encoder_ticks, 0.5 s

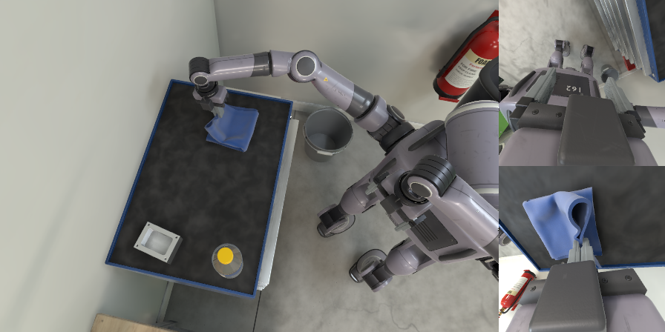R joints -49 124 25 43 130 -98 -66, 420 -607 73, -12 14 -98, 63 -75 -18, 5. L joints 152 -3 -98 71 -28 100 -105, 274 -55 293, 0 0 -100, 0 -100 0, 94. Torso joints 354. Camera 655 -55 1070, -20 -31 -93, -84 54 0
1496,3462,2333,2536,3522,936,1295,5,3774,2009,927,2851,1731,3188,854,94,354

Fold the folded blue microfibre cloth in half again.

1952,3334,2216,2979,3338,905,1574,0,3774,2009,927,2850,1731,3188,854,94,354
